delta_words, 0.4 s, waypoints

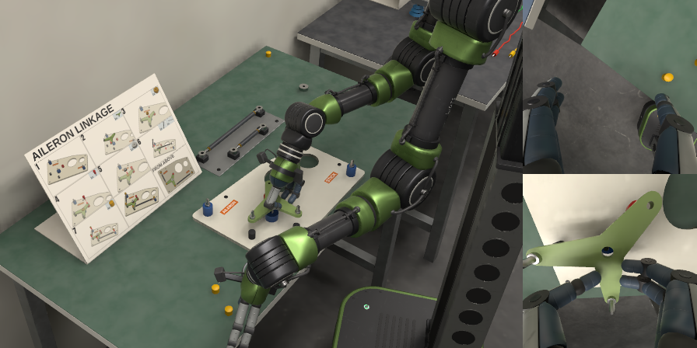R 82 1202 1243, -1 100 -2, 58 2 81, 23, tips 0 -19 127, 12 23 131, -12 20 131. L -16 1162 854, -28 94 -18, 7 20 98, 126, tips 0 75 145, 12 -74 147, -12 -74 147. Base. Camera 1270, 2 66 75, 100 -2 0

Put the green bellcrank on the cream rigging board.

R left 2 down 9 near 3 tipaway 2 ccw 1 tipright 1 close 15t500516489i500487494m500488494 L right 0 B500500500
